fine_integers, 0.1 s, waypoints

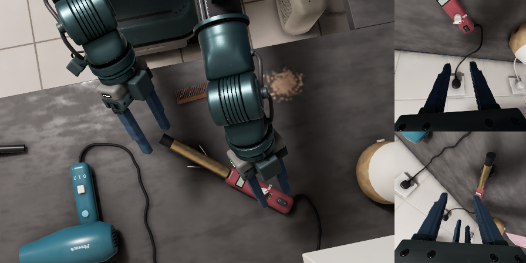R 726 33 185, 67 20 -72, -65 63 -43, 47. L 864 214 174, 61 23 -76, -35 94 0, 34. Camera 809 87 914, -10 3 -99, 20 98 1
72593,3278,18457,-10935,21144,-1834,4697,86427,21431,17417,-4384,24031,1609,3447

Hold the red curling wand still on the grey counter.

72581,3309,13970,-10794,21092,-1790,4697,86402,21428,12896,-4352,23859,1635,3447
